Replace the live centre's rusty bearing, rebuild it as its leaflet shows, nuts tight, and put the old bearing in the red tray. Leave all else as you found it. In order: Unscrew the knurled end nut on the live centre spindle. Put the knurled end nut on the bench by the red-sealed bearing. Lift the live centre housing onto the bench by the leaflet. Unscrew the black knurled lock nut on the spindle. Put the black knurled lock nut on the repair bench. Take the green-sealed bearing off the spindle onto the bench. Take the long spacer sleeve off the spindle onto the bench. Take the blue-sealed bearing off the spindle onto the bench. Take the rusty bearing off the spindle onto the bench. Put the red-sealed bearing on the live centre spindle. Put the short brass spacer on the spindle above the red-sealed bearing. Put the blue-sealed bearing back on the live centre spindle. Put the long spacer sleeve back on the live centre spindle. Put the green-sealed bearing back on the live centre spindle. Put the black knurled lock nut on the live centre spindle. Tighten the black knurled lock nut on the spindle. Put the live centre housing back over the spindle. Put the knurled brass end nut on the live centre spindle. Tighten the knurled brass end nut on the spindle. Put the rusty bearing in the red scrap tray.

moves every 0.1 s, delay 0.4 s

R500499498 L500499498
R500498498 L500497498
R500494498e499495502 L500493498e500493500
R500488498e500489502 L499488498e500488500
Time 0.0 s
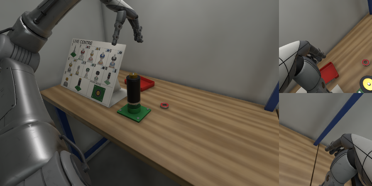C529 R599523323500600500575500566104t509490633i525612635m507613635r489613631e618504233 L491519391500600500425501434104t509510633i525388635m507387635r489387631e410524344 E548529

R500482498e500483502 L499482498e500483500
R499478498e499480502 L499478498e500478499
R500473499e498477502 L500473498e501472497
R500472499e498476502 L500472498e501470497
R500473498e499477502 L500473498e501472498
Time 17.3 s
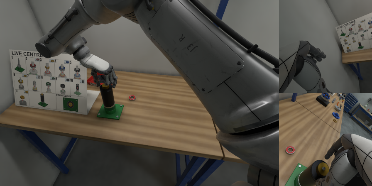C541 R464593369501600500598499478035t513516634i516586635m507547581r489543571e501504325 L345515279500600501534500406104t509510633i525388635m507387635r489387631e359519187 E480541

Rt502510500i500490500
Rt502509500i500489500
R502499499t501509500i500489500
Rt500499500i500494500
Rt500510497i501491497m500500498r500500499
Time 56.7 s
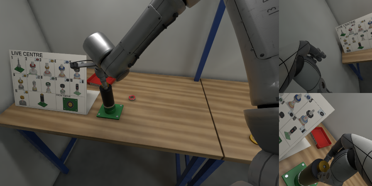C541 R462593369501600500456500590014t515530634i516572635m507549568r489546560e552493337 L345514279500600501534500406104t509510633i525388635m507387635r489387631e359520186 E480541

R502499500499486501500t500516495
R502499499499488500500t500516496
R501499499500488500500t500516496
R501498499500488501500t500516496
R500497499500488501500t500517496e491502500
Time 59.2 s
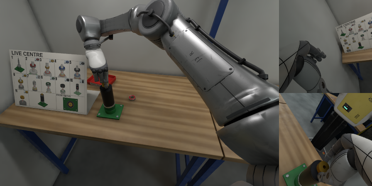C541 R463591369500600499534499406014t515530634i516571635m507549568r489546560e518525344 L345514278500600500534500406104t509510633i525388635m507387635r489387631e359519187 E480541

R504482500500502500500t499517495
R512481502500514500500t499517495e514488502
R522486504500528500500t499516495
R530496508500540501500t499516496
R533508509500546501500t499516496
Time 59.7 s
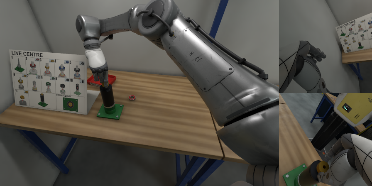C541 R463588369500600499534499406014t515530634i517571635m507549568r489546560e518523343 L345514278500600500534500406104t509510633i525388635m507387635r489387631e359519186 E480541

R532518508499548501500t499516496e569501510
R529522506499549501500t499517495
R526524505500549501500t499517495
R525525505500549501500t499517495
R525526506500549501500t499516495
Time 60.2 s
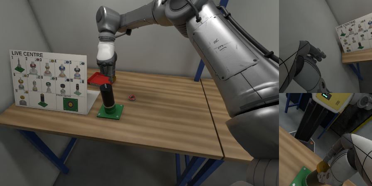C541 R475587372501600500475500403014t515529634i517571635m507549568r489546560e545517348 L345514279500600501534500406104t509510633i525388635m507387635r489387631e359520186 E480541

R526526506500549501500t499516496
R527526507501549501500t499516496
R528525507501549501500t499516496e537498488
R526525507501548501500t499517495e525494489
R524526507501547501500t499517495
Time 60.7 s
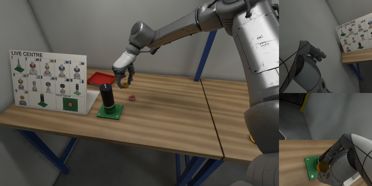C541 R487600376501600499410500456014t515530634i517571635m507549568r489546560e574515345 L344514278500600501534500406104t509510633i525388635m507387635r489387631e359520187 E480541

R518520505501537501500t499517495
R512513503501524500500t499516496
R509509502501517500500t499516496
R508508502501515500500t499516496
R507507502501515501500t499517495e503505501
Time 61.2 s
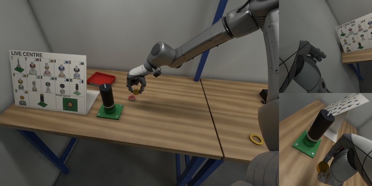C541 R499614380500600499407500537014t515530634i517571635m507549568r489546560e584511340 L344514279500600500534500406104t509510633i525388635m507387635r489387631e358519187 E480541

R509508502500514500500t499517495e508511502
R516514501500520498500t499517495e506512503
R519519504501533499500t499516495e501515506
R520526504501538500500t499516496e503527510
R517530502500530500500t499516496e507537511
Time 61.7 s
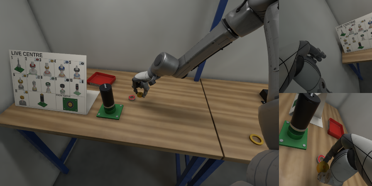C541 R502619382498600500423499564014t515529634i517571635m507549568r489546560e584510340 L344514279500600500534500406104t509510633i525388635m507387635r489387631e359519187 E480541

R512529501500517499500t499516496e506539510
R506522500501507499500t499517495e504531507
R502512500t499517495
R501504499t499517495
Rt499517495
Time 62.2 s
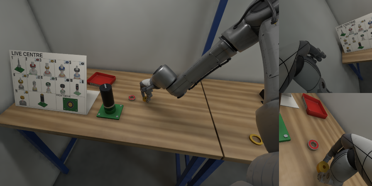C541 R511631383499600499463501593014t515529634i517571635m507549568r489546560e587524344 L344515279500600501534500406104t509510633i525388635m507387635r489387631e359520187 E480541

Rt499517495
Rt499517495
Rt499509498i501491498
Rt500501500i500499500e502505500
Rt500499500i500501500
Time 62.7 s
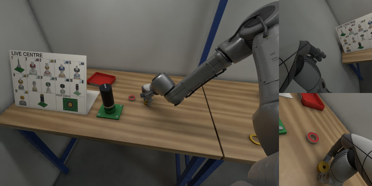C541 R511636384500600500466500594014t515529634i517571635m507549568r489546560e588528345 L344515279500600501534500406104t509510633i525388635m507387635r489387631e358520187 E480541

R501500499i500501500e504507500
Ri500501500e505508500
R500499499t500500499i500502500
R500498500t499496500i500505500e503506500
R500496500t499492500i500510500m500499505r500498505e506505499
R502491500t498490500i500511500m500499506r500497507
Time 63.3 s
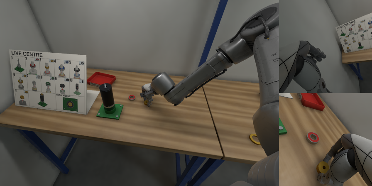C541 R511635384500600500466500594017t515527634i517572635m507549568r489546560e590530345 L344514279500600501534500406104t509510633i525388635m507387635r489387631e359519187 E480541

R501483500t498490500i500511500m500500506r500498508
R496475498t499490500i500510500m500500507r500499506
R487468495t499490500i500510500
R477464493m500499504r500500502
R469464491500500500500e474475503
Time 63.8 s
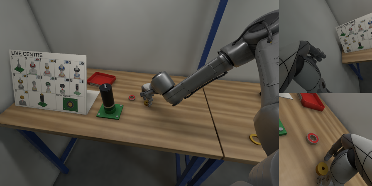C541 R511633384500600500466500594031t513518634i516583635m507547573r489544566e592530343 L344514279500600500534500406104t509510633i525388635m507387635r489387631e359519187 E480541

R464465489m500500501e470472503
R462466487
R462466487
R463466487
R464466487e466475498
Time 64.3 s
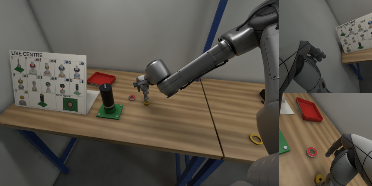C541 R501617381500600500466500594048t511507634i516595635m507547580r489543571e584518343 L344514279500600500534500406104t509510633i525388635m507387635r489387631e358519187 E480541

R463466488e465474496
R462466489e465476494
R462468488e465479493
R466474488e467484494
R473487491e472493498
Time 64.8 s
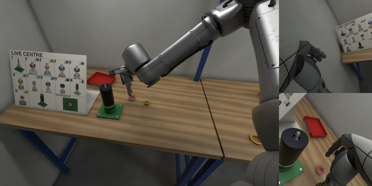C541 R481600375500600500466500594048t511507634i516595635m507547580r489543571e568506342 L344515279500600500534500406104t509510633i525388635m507387635r489387631e358520187 E480541

R482504494e478503503
R493517497
R500523499
R503523500
R502517499
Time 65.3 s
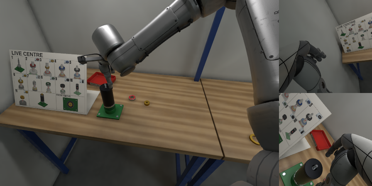C541 R464588370500600500466500594048t511507634i516595635m507547580r489543571e554499341 L345514279500600501534500406104t509510633i525388635m507387635r489387631e359519187 E480541

hold
R501501499
hold
hold
Rt501502500i500496500
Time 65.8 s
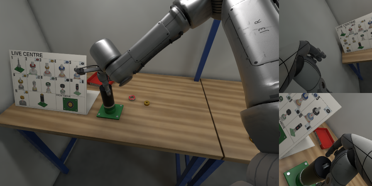C541 R462598369500600500466500594048t511507634i516595635m507547580r489543571e552506344 L345514279500600500534500406104t509510633i525388635m507387635r489387631e359520187 E480541

Rt501506500i500492500
Rt502509500i500490500
Rt502510500i500490500
Rt502510500i500490500
Rt501508500i500501500
Rt501514498i502482497m500500499r500500499
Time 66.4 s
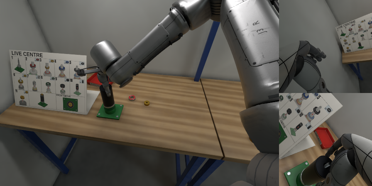C541 R463599369500600500466500594042t512510634i516589635m507547580r489543571e552506344 L345514279500600500534500406104t509510633i525388635m507387635r489387631e359519187 E480541

Rt503535490i505462488m500500497r500500497
Rt506552479i508446475m500500496
Rt505551479r500500497
Rt506554477i507445474m500500497r500500497
R501497500t506551478i508444474m500500497r500500497
R501491500t506550478i509442473m500500497r500500497
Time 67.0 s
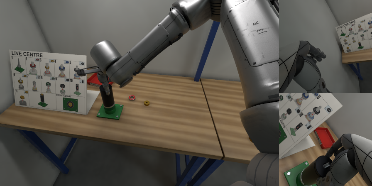C541 R463599369500600500466500594030t513519634i517582635m507547577r489543569e552506344 L345514279500600501534500406104t509510633i525388635m507387635r489387631e359519187 E480541

R501483500t505549479m500500497r500501497
R501473500t505548479m500500497r500501497e502483491
R501467500t505548479m500500497e503479489
R501461501t505548479m500500497r500501498e503480489
R501462501t505548479m500501498e504482489
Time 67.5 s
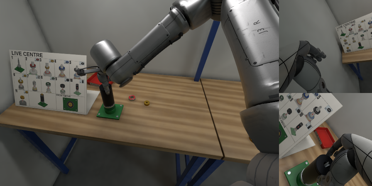C541 R463597369500600500466500594028t514522633i516586634m507547572r489544564e553504343 L344515279500600500534500406104t509510633i525388635m507387635r489387631e359519186 E480541

R501464501t505547480i510440473m500501498r500501499e503483489
R501467500t505547480m500501499r500502499e502484489
R501466499t505547480e502484489
R501466498t504547480e502485489
R499465497t504547480e500485490
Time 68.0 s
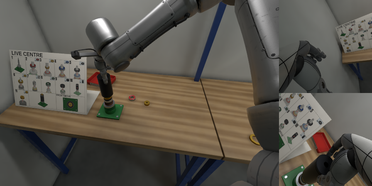C541 R463581369500600500466500594029t514523633i515587634m507548568r489545561e556495338 L345514278500600500534500406104t509510633i525388635m507387635r489387631e359519187 E480541

R495467494t504547480e495486490
R487475488t504547480e486488491
R475488481t504546480e473493494
R469503478t503546480e465499499
R468517479t503545480i510438472e462506503
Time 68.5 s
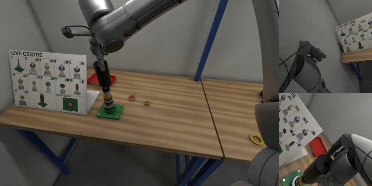C541 R462566369500600500466500594028t514523633i516587634m507549568r489547560e557487332 L345514278500600500534500406104t509510633i525388635m507387635r489387631e359520186 E480541

R473527483t503546480e465513506
R480533486t503546480e469517507
R486536488t503546480e472520509
R489538489t503546480e474522510
R489540490t502546480e474525510
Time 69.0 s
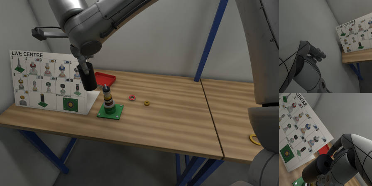C541 R447570359500600500466500594028t514524633i516588634m507549568r489547560e542487332 L345515279500600500534500406104t509510633i525388635m507387635r489387631e359520187 E480541

R488541490t502546480e474527509
R488540491t502546480e475529509
R490538491t502546480e477529508
R493536493t502546480e479528507
R496533494t502546480e484527507
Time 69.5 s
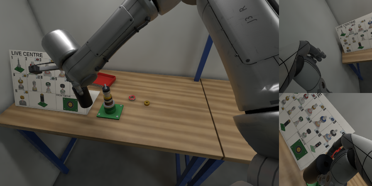C541 R439592354500600500466500594028t514524633i516588634m507549568r489547560e528498336 L345514279500600500534500406104t509510633i525388635m507387635r489387631e359519186 E480541

R498527496t502546480e488523506
R500518498t502546480i509438472e492517504
R502509500t502546480e495510502
Rt502546480e497505501
Rt502546480
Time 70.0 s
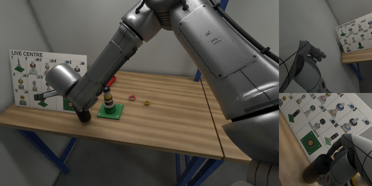C541 R435612351500600500466500594028t514524633i516588634m507549568r489547560e520512340 L345514279500600500534500406104t509510633i525388635m507387635r489387631e359519186 E480541

Rt502546480
R501497499t501546480
Rt501546480
Rt501546480
R501497498t501546480
Rt501546480
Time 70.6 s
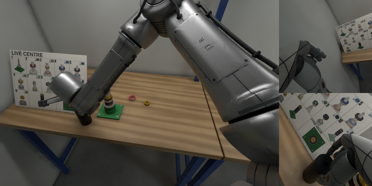C541 R435615351500600500466500594028t514524633i517588634m507549568r489547560e519515340 L345515279500600500534500406104t509510633i525388635m507387635r489387631e359520187 E480541

Rt501546480
Rt501546480
Rt501546480
R502499499t500538486i506448482
Rt499515496i501479497
R501497499t500500499i501500500
R501497499t500501500i501502500
Rt500501500
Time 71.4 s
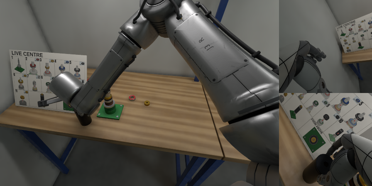C541 R435615351500600500466500594028t514524633i517588634m507549568r489547560e519515340 L345515279500600500534500406104t509510633i525388635m507387635r489387631e359519187 E480541

Rt500501500i500501500
Rt500499500i500503500
R501499500t499495500i500507501m500499503r500499503
R501498500t498488500i500509501m500498507r500499505
R501496500t498486500i500509501m500498508r500499506
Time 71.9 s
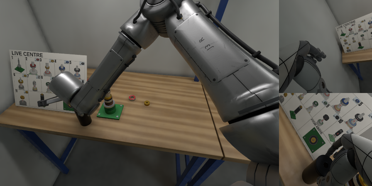C541 R435614351500600500466500594033t514520634i517590634m507549568r489547560e519515341 L345515279500600501534500406104t509510633i525388635m507387635r489387631e359520187 E480541

R501493499t498491500i499504500m500500507r500499506
R501486499i499500500m500501505r500499505
R502477499500501500500i500498500m500501504r500498504
R506467502500509500500i500498500e501476489
R511461505500520500500t500501500i500497500e498471485
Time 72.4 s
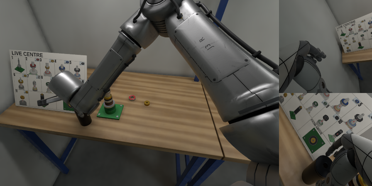C541 R435614352500600500466500594050t512508634i517601635m507546575r489546566e519514340 L345515279500600500534500406104t509510633i525388635m507387635r489387631e359519187 E480541

R516461508500533500500i500497500e491473482
R521465511500544500500i500497500e486478481
R525469513500550499500
R527472515500551498500
R529478517500551498500
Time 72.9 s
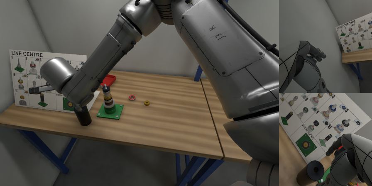C541 R437599353499600500484500599050t511506634i516598635m507547580r489543571e520502335 L345514279500600500534500406104t509510633i525388635m507387635r489387631e359519187 E480541

R531486518500551498500e484504494
R533492519500551498500e486509498
R533496519500550499500e487510500
R527505515500544499500e484511498
R520514510500535499500e482516501
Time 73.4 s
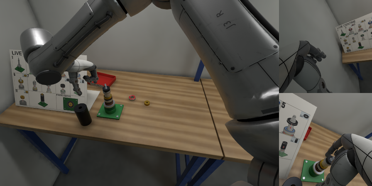C541 R450586361499600500565501576049t511507634i516595635m507547580r489543571e514497330 L345514279500600500534500406104t509510633i525388635m507387635r489387631e359519187 E480541

R511522504500526498500e481520501
R505525501500518499500e482522503
R501524500500514499500e482521500
R502520501500511500500e482515496
R501512500500507500500e485510495
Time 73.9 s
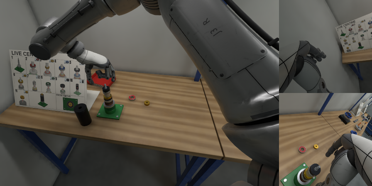C541 R463588368499600500599501510049t511507634i516595635m507547580r489543571e509502330 L345514279500600501534500406104t509510633i525388635m507387635r489387631e359519187 E480541

hold
hold
hold
hold
hold
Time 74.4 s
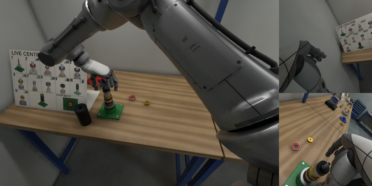C541 R463599369501600499599499490049t511507634i516595635m507547580r489543571e503508328 L345514279500600500534500406104t509510633i525388635m507387635r489387631e359519187 E480541

R502498500t501503500i500496500
Rt501507500i500492500
R502498500t502510500i500490500
Rt502511500i500490500
Rt502510500i500490500
Rt501508500i500489500
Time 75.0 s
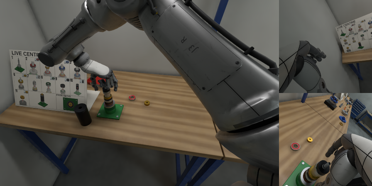C541 R463598369501600499600499490044t512510634i516591635m507547580r489543571e503508328 L345514279500600500534500406104t509510633i525388635m507387635r489387631e359519187 E480541

Rt501507500i500489500
Rt501507500i500489500
Rt501508500i500498500
Rt500503500i500498499
Rt500512497i502483495m500500498r500500499
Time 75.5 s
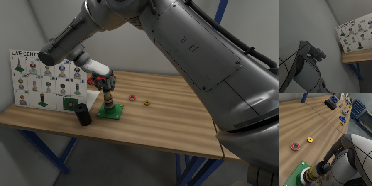C541 R463598369501600499600499490021t514524634i516575635m507547580r489543571e503508328 L345514279500600501534500406104t509510633i525388635m507387635r489387631e359519187 E480541

Rt502527491i505468488m500500496r500500497
Rt504538484i508458480
Rt504538484i508460481m500500497r500500497
Rt504539483i508459480m500500497r500500497
Rt504539483m500500497r500500497
Rt504538484m500500497r500500497
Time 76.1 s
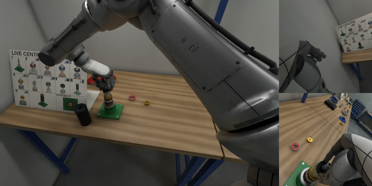C541 R464598369501600499600499490015t515528634i516571635m507548577r489543568e503508328 L345514279500600500534500406104t509510633i525388635m507387635r489387631e359519187 E480541

Rt504538484m500500497r500501497
Rt504538484m500500497r500501497
Rt504538484m500500497
Rt504538484m500500497r500501498
Rt504538484m500501498
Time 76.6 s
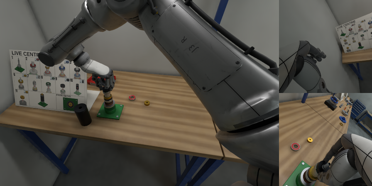C541 R463598369501600499600499490015t515529634i517571635m507548572r489544564e503508328 L345514279500600501534500406104t509510633i525388635m507387635r489387631e359519187 E480541

R502499500500495501500t504538483r500501499
R502499500500488501500t504538483m500501499r500502499
R502498500501482500500t504538483
R501498499501477500500t504538484
R501499498500472500500t504538484
